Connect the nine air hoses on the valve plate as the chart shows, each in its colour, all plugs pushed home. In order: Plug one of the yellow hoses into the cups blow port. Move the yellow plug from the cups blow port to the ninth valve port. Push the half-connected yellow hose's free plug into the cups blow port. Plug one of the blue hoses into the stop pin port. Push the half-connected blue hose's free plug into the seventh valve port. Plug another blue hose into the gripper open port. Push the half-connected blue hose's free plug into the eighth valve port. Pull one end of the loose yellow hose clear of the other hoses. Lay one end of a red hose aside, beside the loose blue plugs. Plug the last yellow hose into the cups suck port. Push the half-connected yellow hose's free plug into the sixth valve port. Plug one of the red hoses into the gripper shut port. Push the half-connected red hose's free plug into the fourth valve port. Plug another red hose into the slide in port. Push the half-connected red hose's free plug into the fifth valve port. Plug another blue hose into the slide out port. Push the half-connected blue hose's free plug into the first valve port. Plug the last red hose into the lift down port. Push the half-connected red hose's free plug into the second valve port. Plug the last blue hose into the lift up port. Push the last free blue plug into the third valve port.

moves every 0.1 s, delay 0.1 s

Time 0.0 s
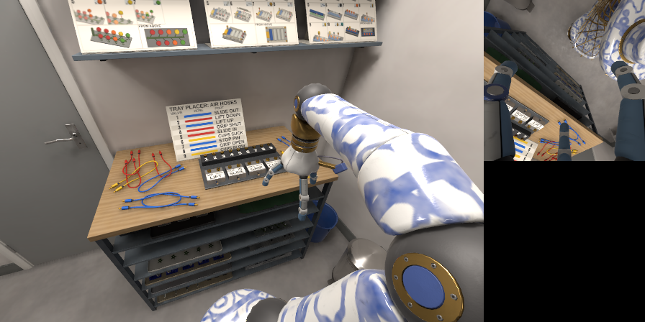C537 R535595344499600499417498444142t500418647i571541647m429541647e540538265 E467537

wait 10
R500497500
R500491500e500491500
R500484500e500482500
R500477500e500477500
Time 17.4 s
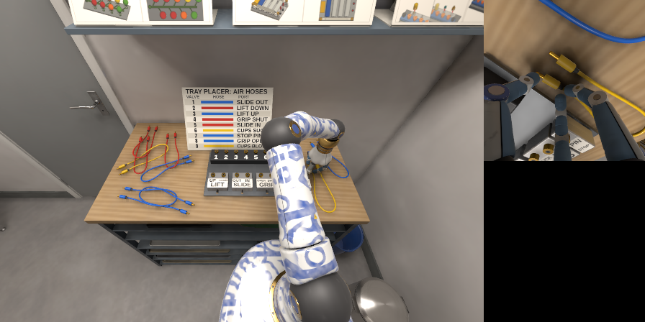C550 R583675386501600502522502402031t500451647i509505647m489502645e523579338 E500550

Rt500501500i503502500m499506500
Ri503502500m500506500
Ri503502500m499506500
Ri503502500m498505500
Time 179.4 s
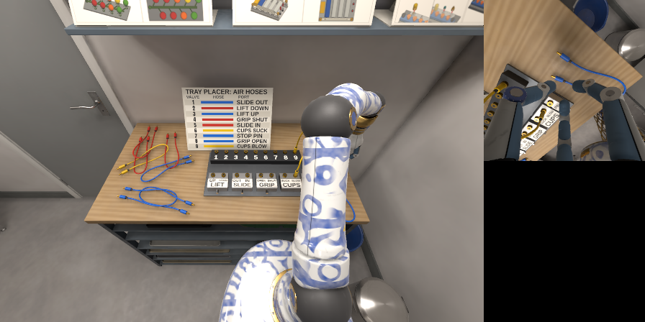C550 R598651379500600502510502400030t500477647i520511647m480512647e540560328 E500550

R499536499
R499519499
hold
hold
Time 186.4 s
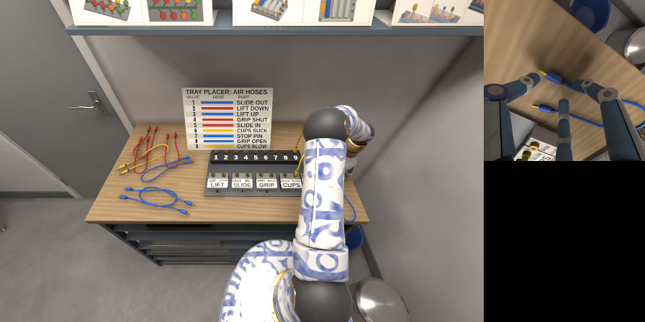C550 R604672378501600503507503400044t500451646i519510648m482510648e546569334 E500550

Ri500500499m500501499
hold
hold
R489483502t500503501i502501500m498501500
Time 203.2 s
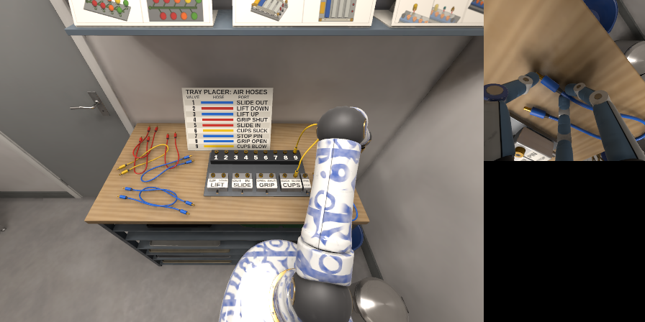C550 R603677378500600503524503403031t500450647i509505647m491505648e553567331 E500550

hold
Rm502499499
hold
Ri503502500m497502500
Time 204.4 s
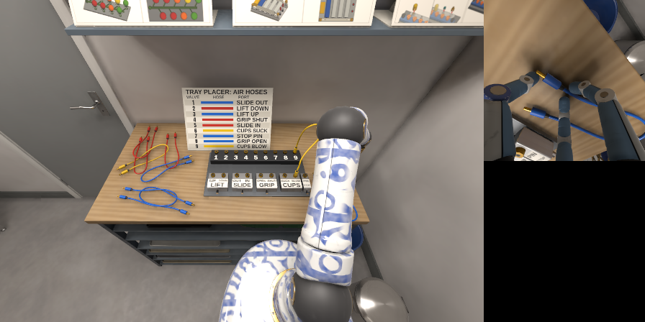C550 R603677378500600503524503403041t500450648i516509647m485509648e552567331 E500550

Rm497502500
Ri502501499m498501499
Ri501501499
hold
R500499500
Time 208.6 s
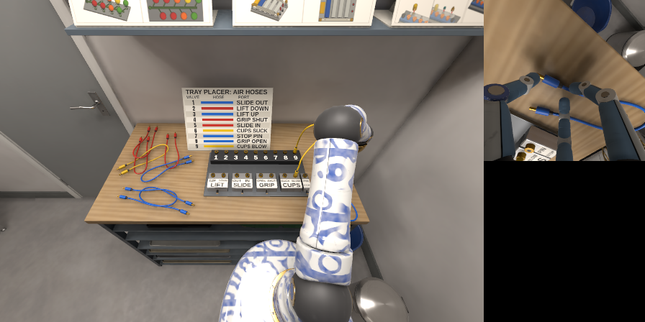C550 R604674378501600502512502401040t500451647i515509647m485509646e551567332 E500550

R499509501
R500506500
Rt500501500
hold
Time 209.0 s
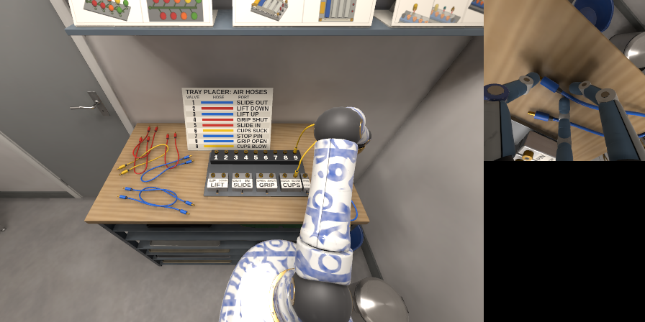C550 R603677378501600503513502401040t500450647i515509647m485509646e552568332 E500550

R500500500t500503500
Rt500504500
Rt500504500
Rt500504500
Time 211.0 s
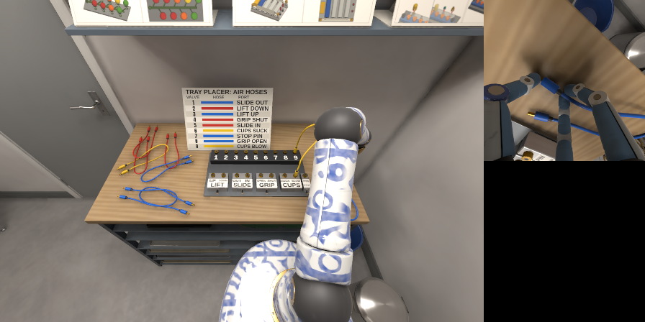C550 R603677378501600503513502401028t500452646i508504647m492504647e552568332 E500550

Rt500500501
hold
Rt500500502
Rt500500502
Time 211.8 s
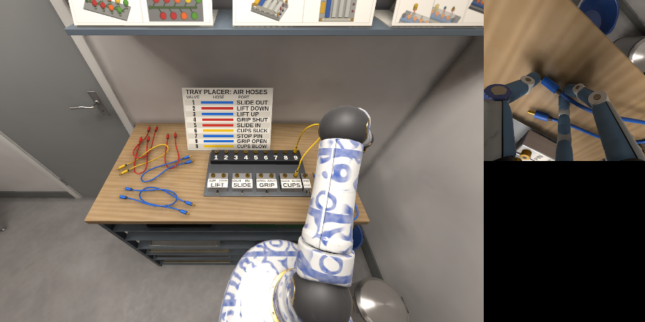C550 R603677378498599514519514403028t500452648i508504647m492504647e558562326 E500550

R501498496525496505500
R501498496525498505500
R502499495525500506500m501500500
R502499494525500507500
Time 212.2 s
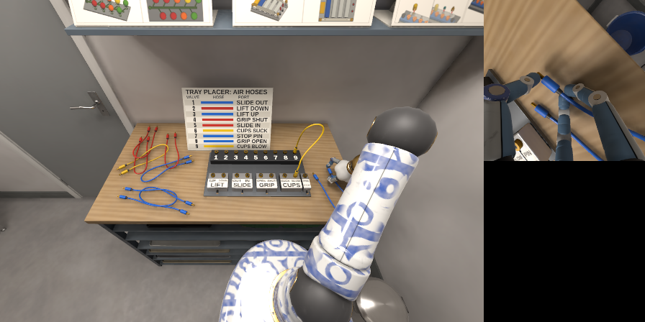C550 R603676378490588547522548415028t500451647i508504647m492504647e578557310 E500550

R502500495525500507500e546514468
R501500497526500506500
R502500498522500505500
R503500498513501503500
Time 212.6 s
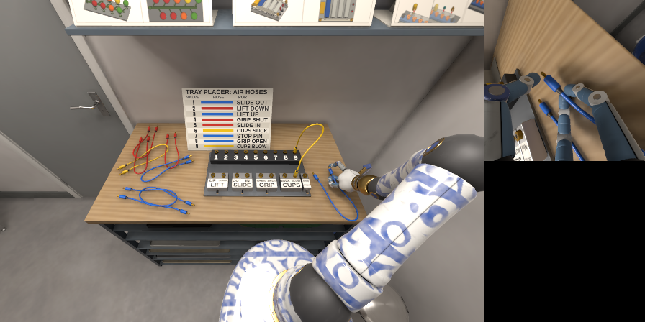C550 R603676376483566573517575436028t500451647i508504647m492504647e594563300 E500550

hold
R499500500501500500500
hold
hold
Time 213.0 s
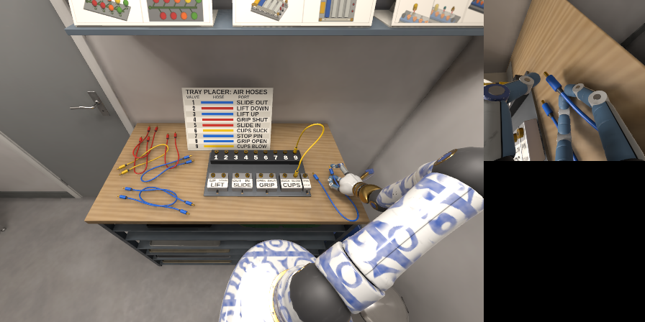C550 R604676376483560578515580442028t500451647i508504647m492504647e596565299 E500550

hold
Rt500511500
Rt500504503
Rt500505503
Rt500505503
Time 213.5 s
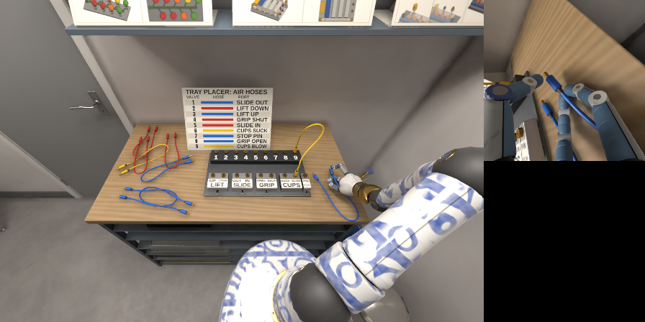C550 R604676376483560578515580442024t500457648i508504647m492504647e596565299 E500550

Rt500507502
Rt500509501
Rt500510500
Rt500511499
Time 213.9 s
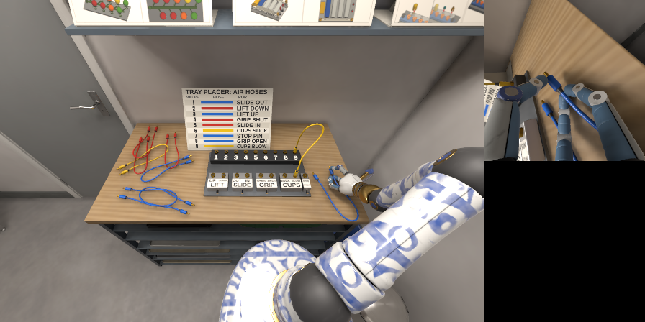C550 R604676376483560578515580442019t500465651i508504647m492504647e596565299 E500550

Rt500511499
Rt500511498
Rt500511498i499500499
Rt500512497i498499499
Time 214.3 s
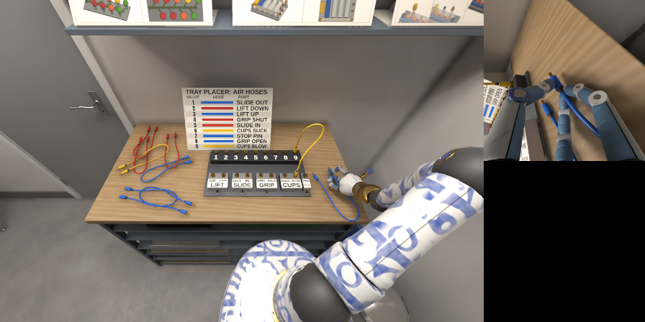C550 R604676376483560578515580442011t500478650i508504647m492504647e596565299 E500550

Rt500512497i497499498
Rt500512496i496497497m502499499
Rt500512496i496496497m502498499
Rt500512495i496494497m503496498
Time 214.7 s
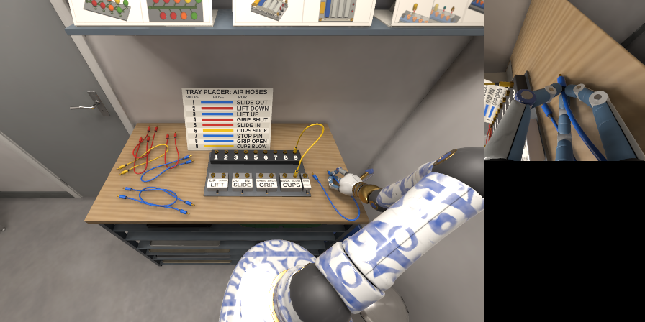C550 R604676376483560578515580442005t500488647i507506647m492505647e596565299 E500550

Rt500513494i496492496m504495497
hold
hold
R500490502492500498500t500501499i499497500m501498499
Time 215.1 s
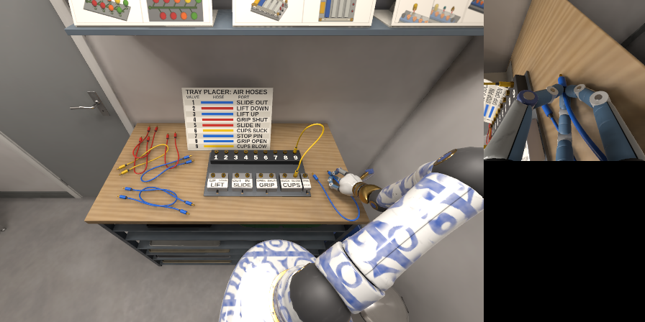C550 R604676376483560578515580442004t500490647i507506647m492506647e596565299 E500550

R499481505484500497500i499495500m502496499
R498476506480500496500t500502498i498493499m502495498
R499477506479500495500t500504496i497491497m504494497
R500478506479500495500t500507495i497491496m505494496
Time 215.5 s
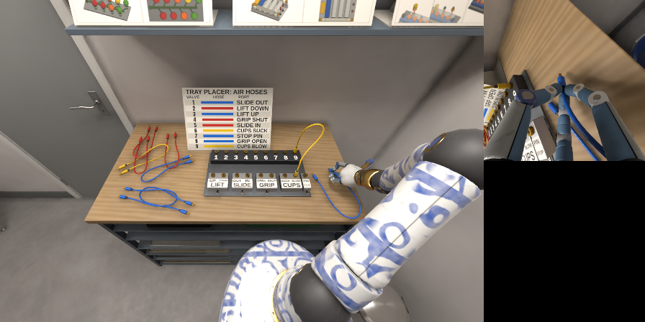C550 R603668378486578560519562424005t500487647i508504648m492504647e582554302 E500550

R499478507480500495500t500511494m506495496
R499478507480500495500
R499480506480500495500
R499487504487500496500
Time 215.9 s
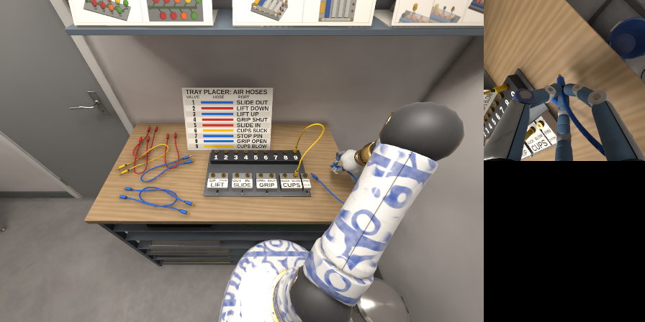C550 R603659380491593537523538410004t500487647i508503647m492503646e565550311 E500550

R500495501494500498500
hold
hold
hold
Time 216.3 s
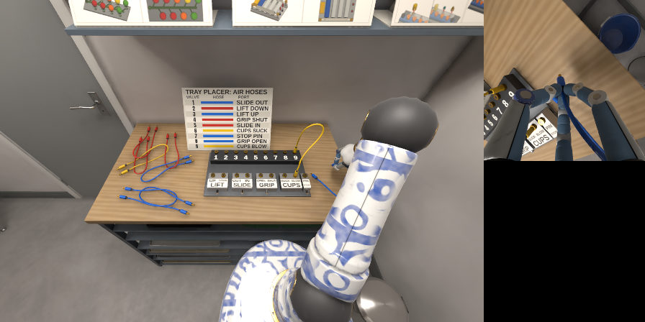C550 R603658380493594532523533408004t500487647i508503647m492503646e562550312 E500550

hold
hold
hold
R499485498491497498500
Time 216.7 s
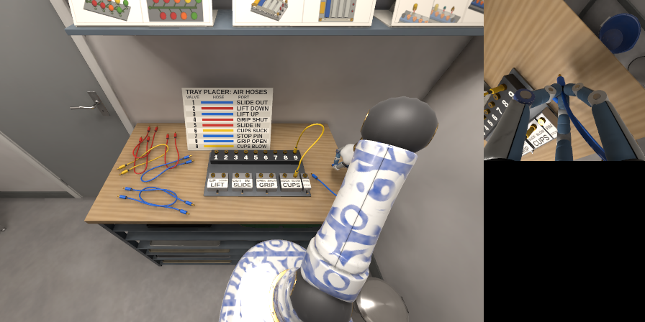C550 R603658380493595532523533408004t500487647i508503647m492503646e562550313 E500550

R498470495483494496500
R499463494478492494500
R500463494477491494500
R500463494478490495500
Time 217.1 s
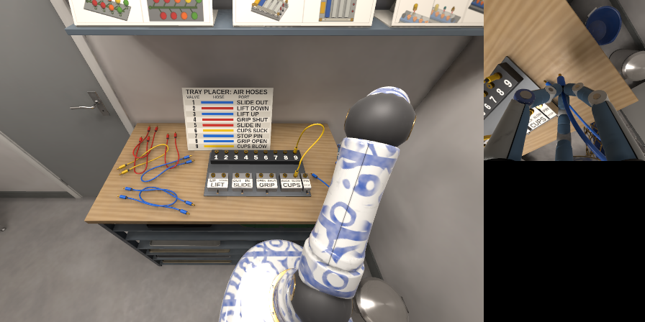C550 R603644377498600505535505406004t500487647i509503647m492503647e554551317 E500550

R498463492481487496500
R496465492485483497500
R494469491489480497500
R492473492493478498500
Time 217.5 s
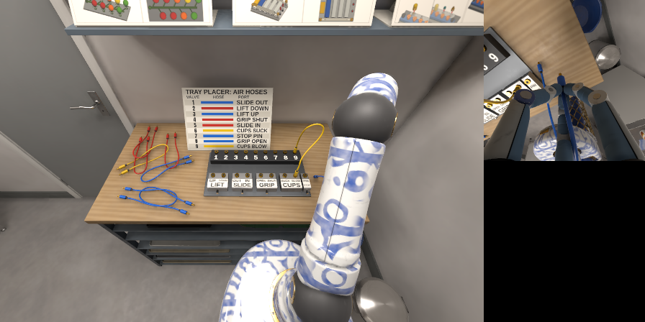C550 R601630374505599484555484418004t500487647i509502647m492503647e551552318 E500550

R491475492496477499500
R492478492497476500500
R492481492498477500500
R493483493499477500500
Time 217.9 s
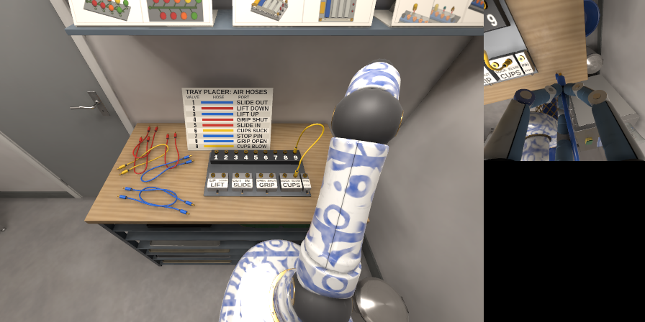C550 R598621371512598483579480442004t500487647i509502647m492503647e548546312 E500550

R493484493500477500500
R493485493500477500500
R493487493499477500500
R492489493499477500500
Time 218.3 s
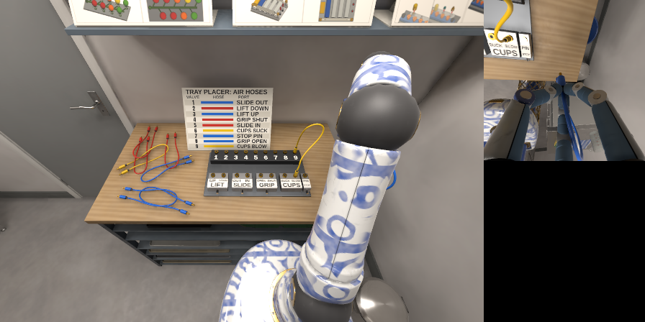C550 R595615369517598488594480472004t500487647i509502647m492503647e546541305 E500550

R492491493500477500500
R491493492500477501500
R490494493499477501500
R491496493499477500500
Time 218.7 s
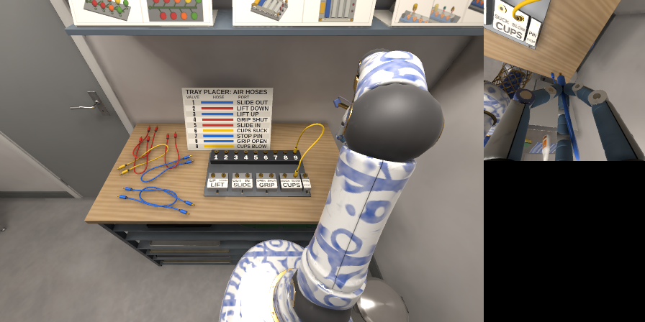C550 R591611366520598494598481505004t500487647i509502647m492503647e544536296 E500550

R491497494500477500500
R491498493500477500500
R490499493500477500500
R489500494500478500500
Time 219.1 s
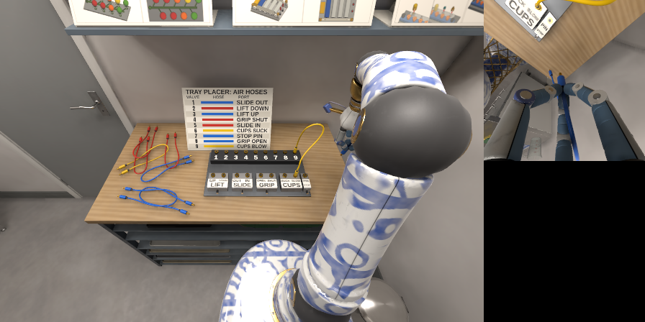C550 R586611364521598501591480538004t500487647i509502647m492503647e543533289 E500550

R490500494500478500500
R490500493500477500500
R491500493500478499500
R493500494500482499500
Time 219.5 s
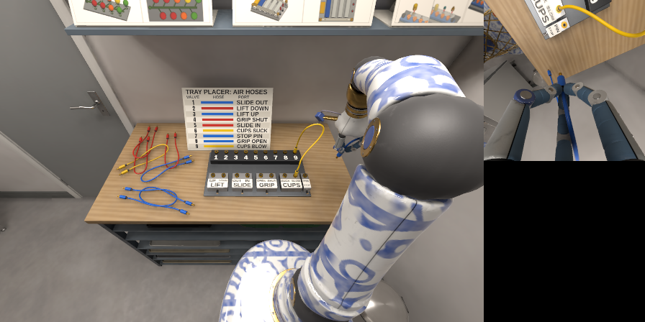C550 R581611361520598509573479565004t500488647i509502647m492503647e542531281 E500550

R495501496500487499500
R498500498500493499500
R499500499
hold
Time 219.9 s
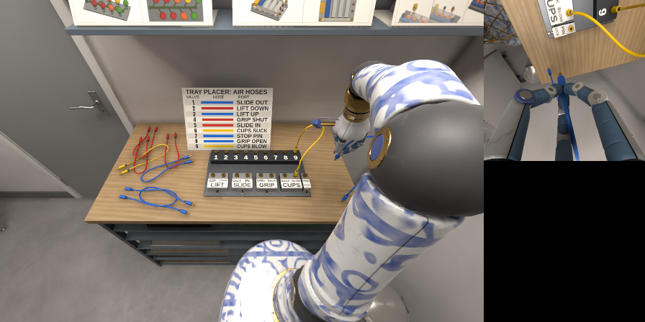C550 R580611360520597511564478573004t500488647i509502647m492503647e541530279 E500550

hold
hold
hold
hold
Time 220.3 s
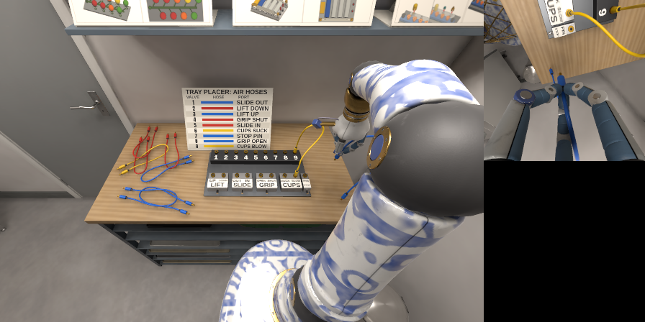C550 R579611360520597511564479573004t500488647i509502647m492503647e541530279 E500550

hold
hold
R498516503500499498500
R495534507499499496500
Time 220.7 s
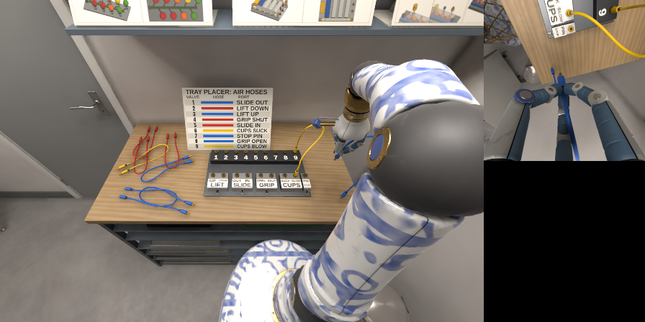C550 R579614361521597511564478574004t500488647i509502647m492503647e541531280 E500550

R492542511498499495500
R491541514498499495500
R489539516499499496500
R487537519
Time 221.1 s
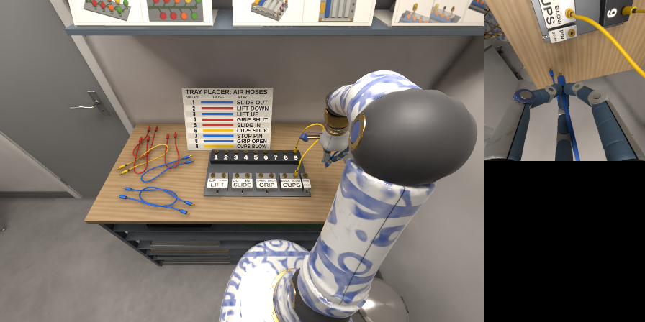C550 R576631366527596508562476575004t500488646i509502647m492503647e540534291 E500550

R484534521500500499500
R482531522
R484525518
R488518513
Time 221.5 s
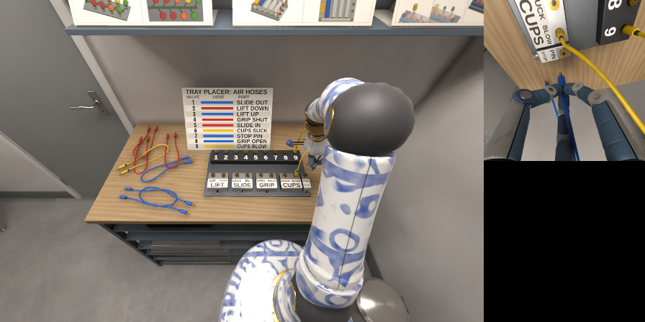C550 R569645375528596508561476575004t500488646i509502647m492503647e539539303 E500550

R494509506
R497503502
hold
hold
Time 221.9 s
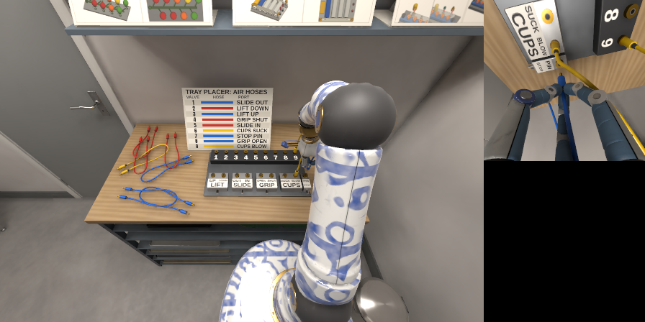C550 R567647377528596508561476575004t500488646i509502647m492503647e538541306 E500550

hold
hold
R500508500
R500515500500499501500
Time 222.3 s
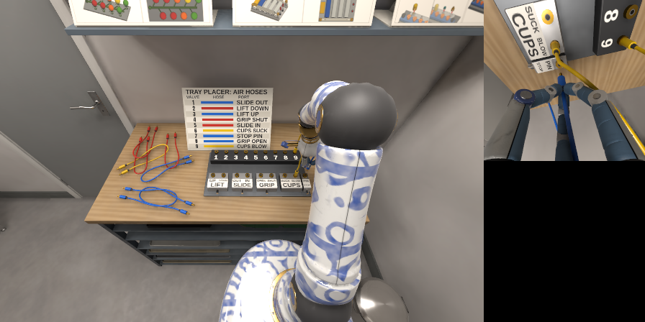C550 R567648377528596508561476575004t500488646i509502647m492503647e538541306 E500550

R500512500
hold
hold
R500500500
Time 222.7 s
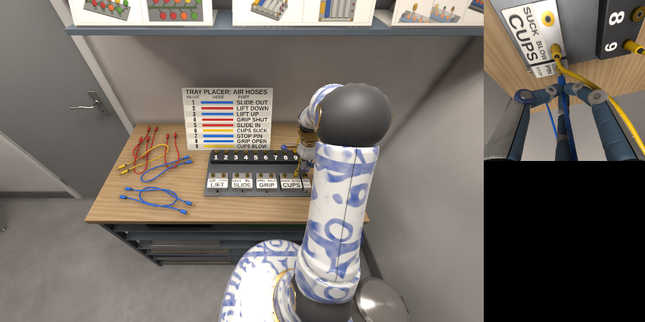C550 R567651377527596509561476576004t500488646i509502647m492503647e538542307 E500550

hold
hold
hold
R498504501
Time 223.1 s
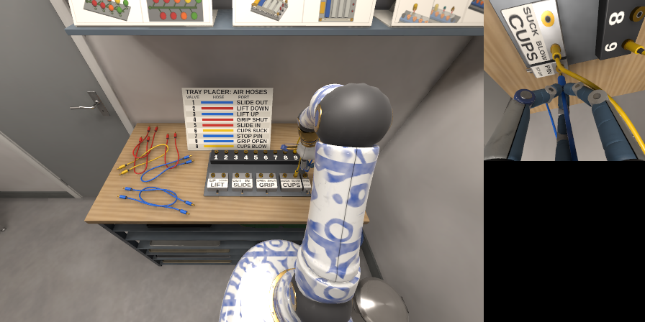C550 R567651377527596509561476576004t500488646i509502647m492503647e538542307 E500550

R497507502
R498506502
hold
hold
